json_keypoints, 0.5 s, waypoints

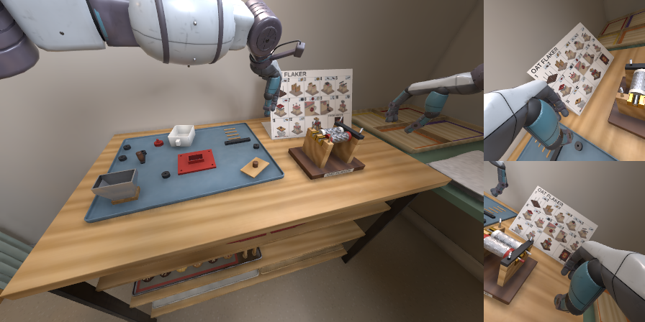R 704 -590 167, 11 5 -99, 99 11 11, 45, tips 22 25 153, 29 90 155, 6 91 154. L 827 -170 185, 0 0 -100, -89 45 0, 30, tips 21 -33 153, 30 -83 155, 5 -83 154. Camera 263 -9 400, 78 -8 -62, -11 -99 0
{"right": {"points": [691.1, -595.4, 286.2, 671.6, -593.3, 163.4, 736.3, -586.0, 170.7], "thumb": [21.7, 24.8, 152.8], "index": [29.5, 90.5, 154.6], "middle": [6.0, 90.9, 154.2]}, "left": {"points": [827.3, -169.4, 305.3, 804.4, -158.4, 185.4, 849.3, -180.8, 185.3], "thumb": [21.3, -32.6, 153.4], "index": [30.1, -83.1, 154.7], "middle": [5.4, -83.3, 154.3]}}

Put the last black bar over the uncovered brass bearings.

{"right": {"points": [691.1, -595.6, 285.4, 671.5, -593.5, 162.6, 736.2, -586.3, 169.9], "thumb": [21.9, 24.0, 152.9]}, "left": {"points": [888.1, -58.0, 208.2, 866.5, -60.9, 87.3, 918.2, -53.3, 89.2], "thumb": [21.4, -32.0, 153.4], "index": [30.1, -84.5, 154.7], "middle": [5.4, -84.6, 154.3]}}
